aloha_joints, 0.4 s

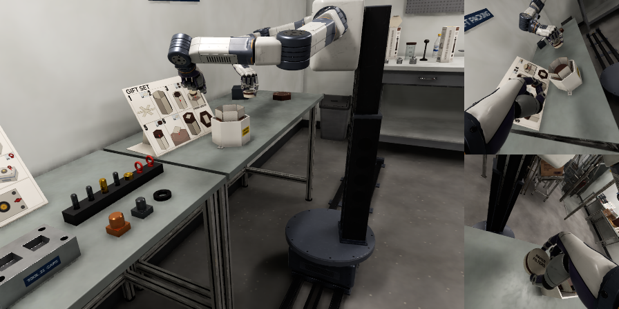R joints 78 21 -89 95 -66 76 105, 402 22 1006, 0 -1 -100, -81 59 0, 36, tips 15 12 124, 15 81 125, 6 45 63, -10 42 56, -22 41 51. L joints 59 73 -55 74 -53 86 97, 503 441 1072, 3 -17 -99, -17 97 -17, 0, tips 33 -78 94, 29 -109 121, 5 -40 64, -10 -38 59, -22 -37 55. Torso joints 785. Base. Camera 114 1513 1327, 23 -89 -39, -97 -23 -5
[1.028, 1.272, -0.958, 1.285, -0.933, 1.499, 1.695, 0.00, 0.033, -0.078, 0.094, 0.029, -0.109, 0.121, 0.005, -0.040, 0.064, -0.010, -0.038, 0.059, -0.022, -0.037, 0.055, 1.362, 0.365, -1.554, 1.652, -1.153, 1.332, 1.836, 0.37, 0.015, 0.012, 0.124, 0.015, 0.081, 0.125, 0.006, 0.045, 0.063, -0.010, 0.042, 0.056, -0.022, 0.041, 0.051, 0.785, 0.000, 0.000, 0.000]

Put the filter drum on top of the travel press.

[1.027, 1.273, -0.957, 1.286, -0.932, 1.498, 1.694, 0.00, 0.033, -0.078, 0.094, 0.029, -0.110, 0.121, 0.005, -0.040, 0.064, -0.010, -0.038, 0.059, -0.022, -0.037, 0.054, 1.396, 0.110, -1.534, 1.370, -1.141, 1.322, 1.890, 0.21, 0.016, 0.027, 0.122, 0.016, 0.066, 0.123, 0.006, 0.045, 0.063, -0.010, 0.042, 0.056, -0.021, 0.041, 0.051, 0.785, 0.000, 0.000, 0.000]
